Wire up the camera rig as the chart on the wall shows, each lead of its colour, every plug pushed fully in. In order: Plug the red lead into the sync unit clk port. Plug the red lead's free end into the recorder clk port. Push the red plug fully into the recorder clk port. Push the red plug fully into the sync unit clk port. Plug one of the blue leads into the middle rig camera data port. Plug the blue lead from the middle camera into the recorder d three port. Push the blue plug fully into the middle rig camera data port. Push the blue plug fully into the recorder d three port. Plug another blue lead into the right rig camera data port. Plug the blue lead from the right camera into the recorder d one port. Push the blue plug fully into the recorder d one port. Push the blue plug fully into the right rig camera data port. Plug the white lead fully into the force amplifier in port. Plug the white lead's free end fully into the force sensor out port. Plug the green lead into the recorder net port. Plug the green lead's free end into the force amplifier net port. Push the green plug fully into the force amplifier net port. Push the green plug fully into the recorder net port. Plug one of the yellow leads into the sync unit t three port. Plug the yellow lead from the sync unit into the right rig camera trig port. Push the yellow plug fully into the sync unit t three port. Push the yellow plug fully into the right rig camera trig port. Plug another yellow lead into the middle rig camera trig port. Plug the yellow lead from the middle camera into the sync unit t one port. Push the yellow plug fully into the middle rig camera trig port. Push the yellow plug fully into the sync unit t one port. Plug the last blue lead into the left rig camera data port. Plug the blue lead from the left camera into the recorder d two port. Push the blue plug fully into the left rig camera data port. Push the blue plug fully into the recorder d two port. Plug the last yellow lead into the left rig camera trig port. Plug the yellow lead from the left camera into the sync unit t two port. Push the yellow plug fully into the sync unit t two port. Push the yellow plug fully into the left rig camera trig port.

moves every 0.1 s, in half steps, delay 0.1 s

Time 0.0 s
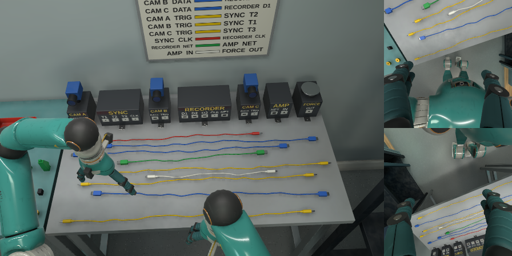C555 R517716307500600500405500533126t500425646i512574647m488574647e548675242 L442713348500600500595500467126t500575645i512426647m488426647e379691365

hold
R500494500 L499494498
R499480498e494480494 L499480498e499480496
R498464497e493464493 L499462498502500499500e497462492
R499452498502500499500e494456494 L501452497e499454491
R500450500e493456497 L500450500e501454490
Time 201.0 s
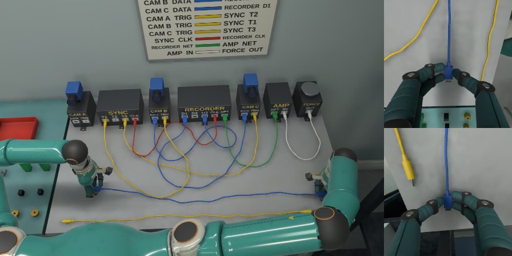C555 R611783373500600500501500600012t500485645i512514646m488514646e578697312 L415772373500600500496500400012t500516645i512486646m488487646e340723372

R498480501t500509497
R497464502
R494456502 Lt500490496m500507497
R494460499
R496470498
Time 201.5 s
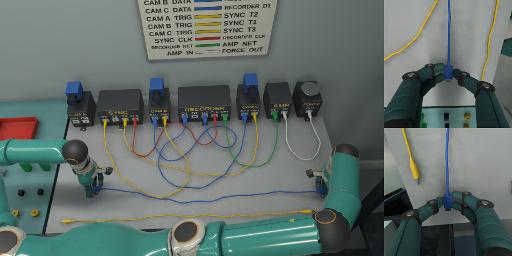C555 R610777374500600500501500600012t500485645i512515646m488514646e578695310 L415772373500600500496500400012t500516645i512486646m488487646e340723372

hold
R499496498
hold
R500500500
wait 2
R492480505500498500500 L496484508500504500500
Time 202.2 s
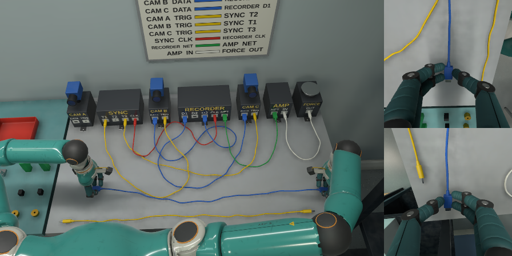C555 R609773373500600500501500600012t500485645i512515646m488514646e577695308 L415772373500600500496500400012t500516645i512486646m488487646e340723372

R480464513500492500500 L491468515500510500500
R455470527500480500500 L483470525500518500500
R433486539500470500500 L478480536500526500500
R420492550500466500500 L475488543501530502500
R420490553500464500500 L475492545501532502500
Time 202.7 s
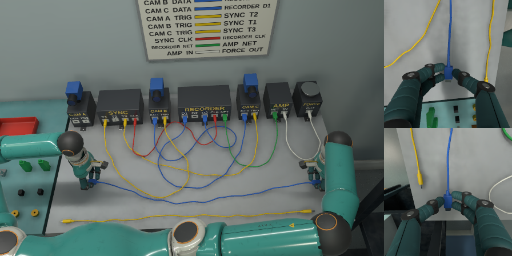C555 R600767379500600500487500599012t500485645i512515646m488514646e577694309 L411767379500600500483500401012t500516645i512486646m488487646e338720370

R418488554500462500500 L476492547501534502500
R415488553501462502500i500492497 L476490544501534502500
R413492550499462503500 L475492545501534502500
R414494547498462501500 L473496546501534502500
R413494550500464500500 L471498547501534502500e490490492
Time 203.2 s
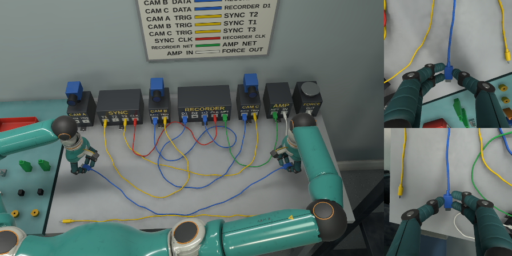C555 R577764393500600500454500589012t500485645i512514646m488514646e577696318 L405764391499600501453500412012t500516645i512486646m488487646e335719368

R413494553500464500500 L470498546501534502500e494492494
R414496552500462500500 L472498545501534502500
R418498549500462500500 L474498544501534502500
R417498552501464502500 L473498546503536501500
R415498553501464502500e475512571 L473500546503536501500
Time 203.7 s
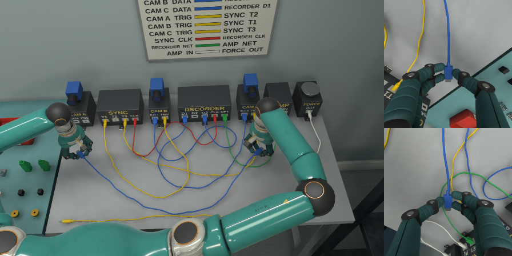C555 R554763406500600500426500567012t500485645i512514646m488514646e575701335 L397764403498600502428500431012t500516645i512486646m488487646e333718367

R414500552500462500500 L474502544501534502500
R414502554500462500500 L475500543501534502500
R413508557500464500500 L475500545501534502500
R410508559500464500500 L474502548503534501500
R412506555500462500500 L472504549503534501500
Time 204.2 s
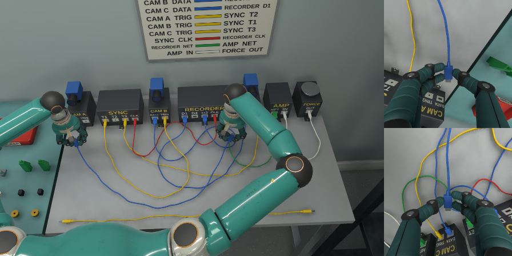C555 R530763421500600500407500537012t500485645i512514646m488514646e566705355 L389764416498600503409500458012t500516645i512486646m488487646e334719367

R418506549503462501500e445510565 L471506547501534502500
R420506550503464501500e441508560 L475508545501534502500
R424506552500464500500e433508558 L476510547503532501500
R432516549500470500500 L477522546502526499500
R446526545500476500500 L484532541502520499500
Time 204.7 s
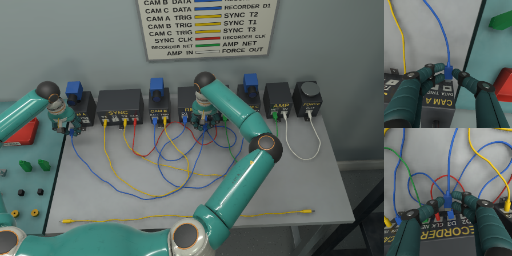C555 R507765435500600499400500503012t500485645i512514646m488514646e549709374 L382766429499600505401499488012t500516645i512486646m488487646e336720369

R470540539500486500500 L490538533
R488542532 L496534527501504502500
R499532527503500501500 L500526522
R500516522 L498514518
R500506512 L498506511
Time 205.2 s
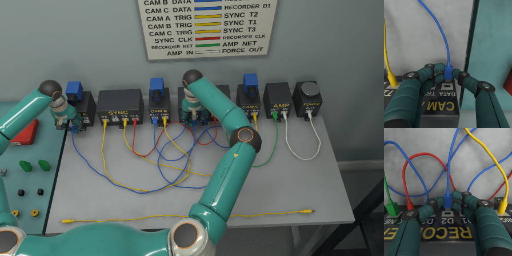C555 R499774445500600499400500491012t500485645i512514646m488514646e538714381 L379774438500600505400500498012t500516645i512486646m488487646e340724372

hold
R501500502
hold
hold
hold
R501500502498498501500 L504500502499500498500
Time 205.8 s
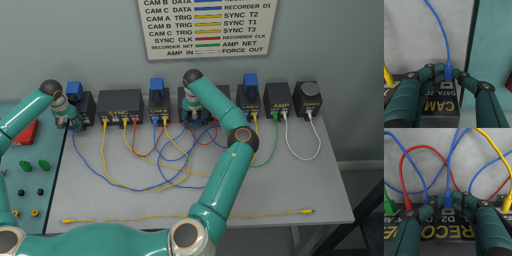C555 R499775447500600500400500492012t500485645i512514646m488514646e537715382 L379775439499600505400499498012t500516645i512486646m488487646e341724372

L506500506498502497500
R501500502 L504500509498502497500
L502502511
R499498503 L501500509
R501498504 L500500507
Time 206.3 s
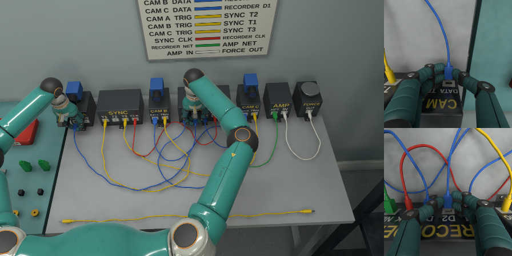C555 R499775447499600499400499491012t500485645i512514646m488514646e536715382 L380775441501600504400502499012t500516645i512486646m488487646e343724373

R500500507 L498498508
R500500507 L498498508
R498500508 L499500510
R498502508
R500502507500500500500 L500500507
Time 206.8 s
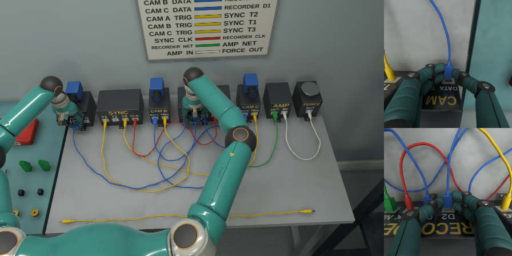C555 R499774448499600499400499491012t500485645i512514646m488514646e535715383 L380775442501600504400501499012t500516645i512488645m488486646e344724374

hold
hold
hold
hold
L501500502
L501500497
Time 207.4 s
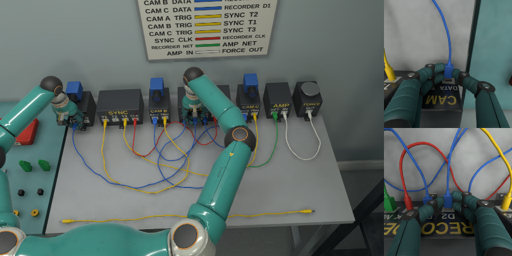C555 R499774448499600499400499490012t500485645i512514646m488514646e535715383 L380775442501600504400501499012t500516645i512487645m488486646e344724374

L501500494
L502500492
L501502490
L500502493
L499502496
